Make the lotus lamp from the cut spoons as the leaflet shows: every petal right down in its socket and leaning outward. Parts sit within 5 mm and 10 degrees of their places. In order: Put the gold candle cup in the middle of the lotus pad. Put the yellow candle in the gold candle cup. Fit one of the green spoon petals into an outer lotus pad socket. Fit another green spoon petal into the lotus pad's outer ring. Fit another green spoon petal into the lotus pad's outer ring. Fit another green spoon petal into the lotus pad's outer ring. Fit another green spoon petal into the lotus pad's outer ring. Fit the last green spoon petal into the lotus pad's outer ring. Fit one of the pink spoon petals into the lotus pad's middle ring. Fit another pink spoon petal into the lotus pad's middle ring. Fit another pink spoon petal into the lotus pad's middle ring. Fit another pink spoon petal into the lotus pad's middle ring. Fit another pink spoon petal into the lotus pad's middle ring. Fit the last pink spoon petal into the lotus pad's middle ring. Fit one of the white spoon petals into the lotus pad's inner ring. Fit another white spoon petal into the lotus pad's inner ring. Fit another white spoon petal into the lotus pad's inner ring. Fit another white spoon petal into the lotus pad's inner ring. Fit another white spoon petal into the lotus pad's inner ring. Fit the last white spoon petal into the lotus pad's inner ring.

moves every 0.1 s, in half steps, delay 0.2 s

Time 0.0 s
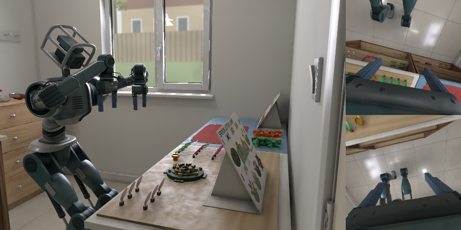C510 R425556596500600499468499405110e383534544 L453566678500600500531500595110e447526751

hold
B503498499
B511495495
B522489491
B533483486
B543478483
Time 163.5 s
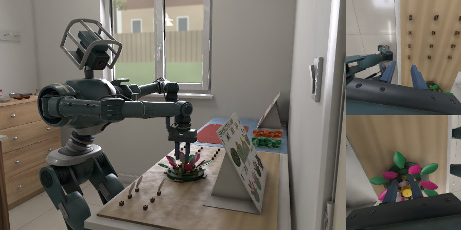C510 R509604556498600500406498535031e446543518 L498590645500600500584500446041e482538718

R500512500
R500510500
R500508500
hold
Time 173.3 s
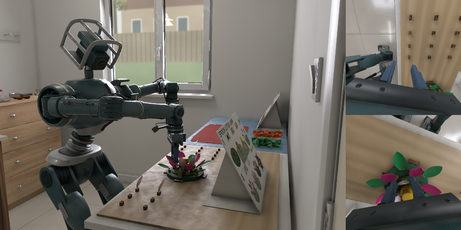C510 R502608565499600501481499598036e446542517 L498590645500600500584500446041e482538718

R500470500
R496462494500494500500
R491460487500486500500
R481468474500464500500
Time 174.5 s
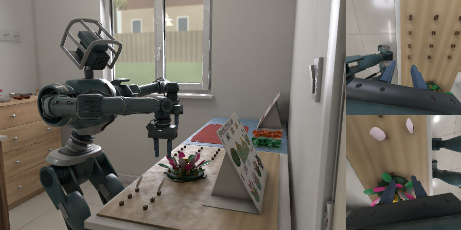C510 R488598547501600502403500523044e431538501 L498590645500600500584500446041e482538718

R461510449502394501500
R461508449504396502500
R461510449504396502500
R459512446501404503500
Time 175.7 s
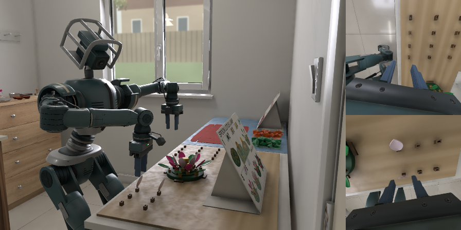C510 R469606522494600502469500405044e407544485 L498590645500600500584500446041e482538718

R503514499499504502500e505498502
R503530499499506502500
R500536500
R497534501
R497526501
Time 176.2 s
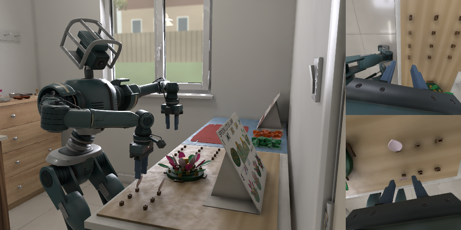C510 R469609522493600502467500406044e408544485 L498590645500600500584500446041e482538718

R499516502
R500508500
hold
hold
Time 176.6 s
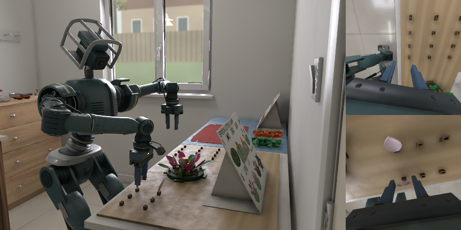C510 R469614522493600502466500406044e408547485 L498590645500600500584500446041e482538718

R500500500500500500483
hold
hold
hold
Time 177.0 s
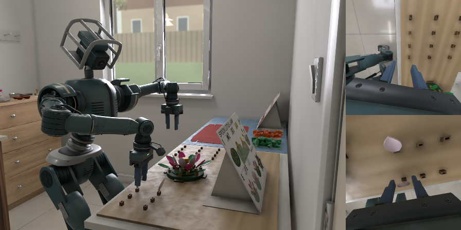C510 R469615522493600502466500406040e408547485 L498590645500600500584500446041e482538718

hold
hold
R500500500500500500495
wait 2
R500494500
R500486500
R500478500
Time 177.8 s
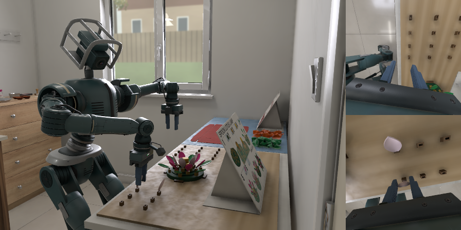C510 R469615522493600502466500406031e408547485 L498590645500600500584500446041e482538718

R502468501500504500500
R504452502500516500500
R506440507500532500500
R514440522500558500500
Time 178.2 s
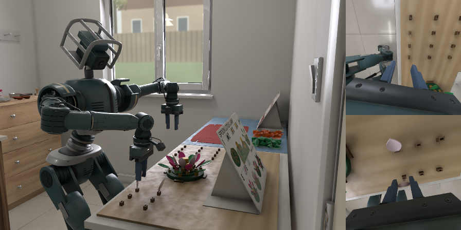C510 R469610522493600502465500406031e408545485 L498590645500600500584500446041e482538718

R525448538500584500500e524474511
R533458548500598500500e536470518
R535468553498600499500
R536476556498600499500
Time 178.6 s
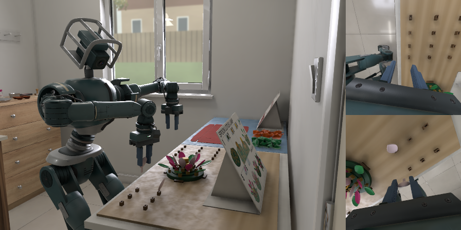C510 R473597528495600505424500435031e410540486 L498589645500600500584500446041e482537718

R540478558500602500500
R540482558500602500500
R539484555498602499500
R538484557498600499500
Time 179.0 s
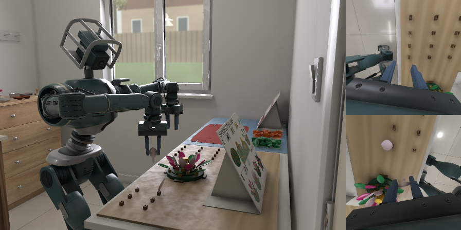C510 R481592540499600506400499504031e420536492 L498590645500600500584500446041e482538718

R538486557498600499500e547472546
R538490557499602502500
R538490557499602502500
R538492557499600502500
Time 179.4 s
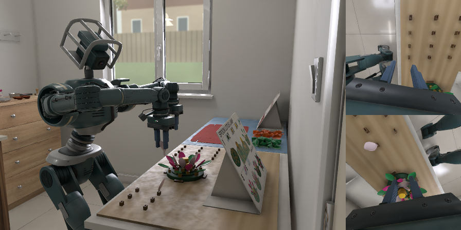C510 R490588552503600502430501571031e430531501 L498590645500600500584500446041e482538718

R538496557499600502500
R537502559499602502500
R537506559499602502500
R535520553500600500500
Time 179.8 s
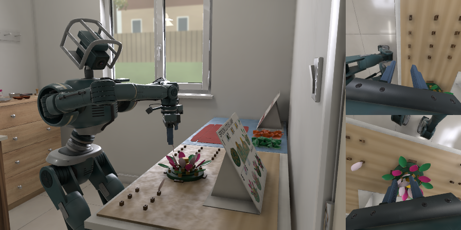C510 R498587564502600500497501600031e440528513 L498590645500600500584500446041e482538718

R529536546500594500500
R519552531502576501500
R510560518502552501500
R504552506500528500500
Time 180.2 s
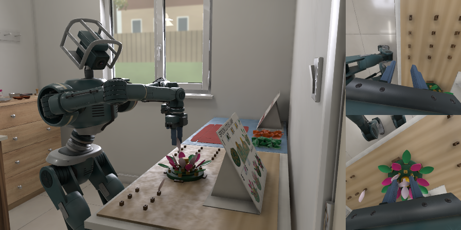C510 R505593575501600498564501577031e448528526 L498590645500600500584500446041e482538718

R502534501
R500516500
hold
hold
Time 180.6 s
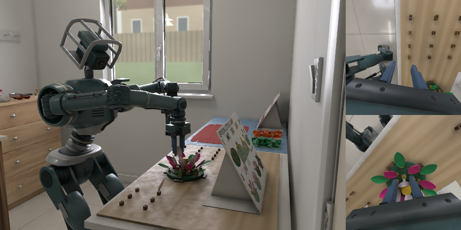C510 R506602576500600498576501565031e450533529 L498590645500600500584500446041e482538718

hold
R501502498503500499500
R501506498
R499510497
R501512498
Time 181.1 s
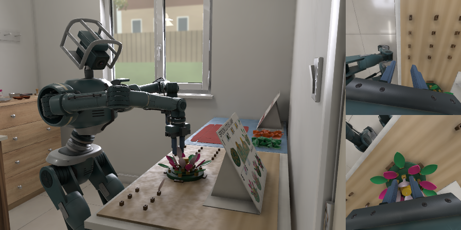C510 R506603576501600499576500565031e450534528 L498590645500600500584500446041e482538718

R500512500501502498500
R500512500
R501512498500500500500
R501512498
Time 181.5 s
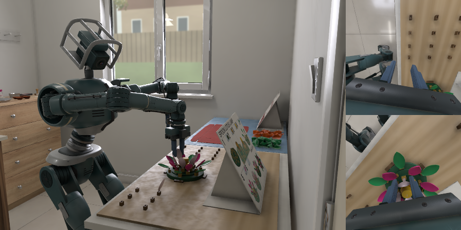C510 R506605576501600500577499564031e450535528 L498590645500600500584500446041e482538718

R500512500
R500508500
R500504500
hold
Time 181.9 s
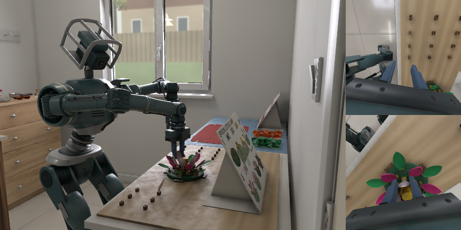C510 R506608576501600500577499564031e450537528 L498590645500600500584500446041e482538718

hold
R500500500500500500515
R500500500500500500505
hold
hold
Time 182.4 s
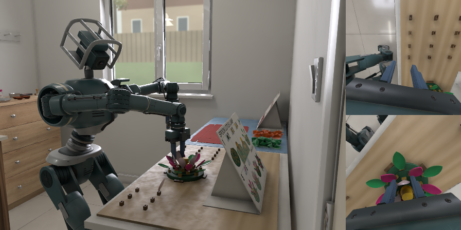C510 R506608576501600499577499564042e450537528 L498590645500600500584500446041e482538718

hold
hold
R500496500
R500490500
R500480500
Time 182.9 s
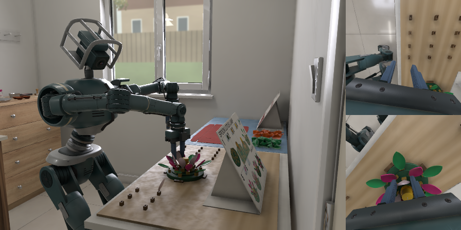C510 R506608576501600499577499564036e450537528 L498590645500600500584500446041e482538718

R500470500
R500462496500494500500
R497456488500484500500
R494460475498462499500
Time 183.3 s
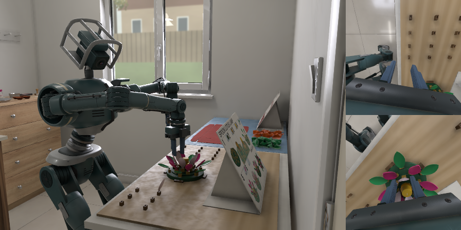C510 R506603576501600500576499565036e450535528 L498590645500600500584500446041e482538718

R490474458498430499500
R488488449498410499508
R487498446501402498500
R489502447501398498500
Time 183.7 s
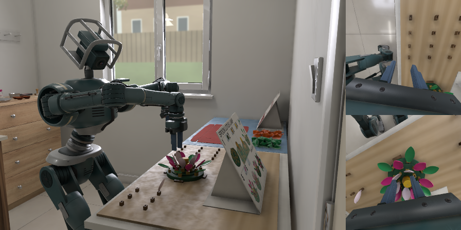C510 R504596569502600499547500588036e447531523 L498590645500600500584500446041e482538718

R490502449499398497500e474504460
R488502449499398497500
R488504449499398497500
R488506449501398498500
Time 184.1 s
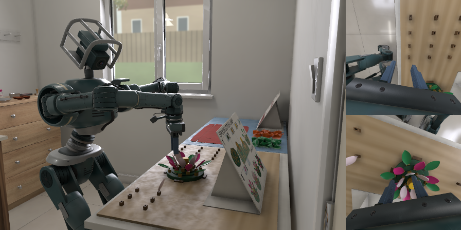C510 R501596558503600501474500597044e442533513 L498590645500600500584500446041e482538718

R486506448501398498500
R486506448501400498500
R486506448501398498500
R488506449500398500500
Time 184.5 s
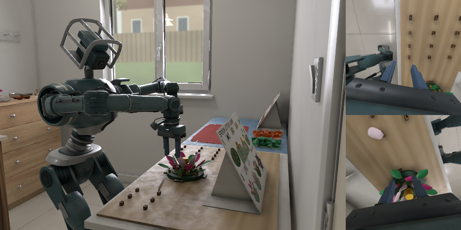C510 R499597547502600504415500552044e436536505 L498590645500600500584500446041e482538718

R488506449500398500500
R486508448500398500500
R486508448502400501500e478506481
R487510446502398501500e481504485
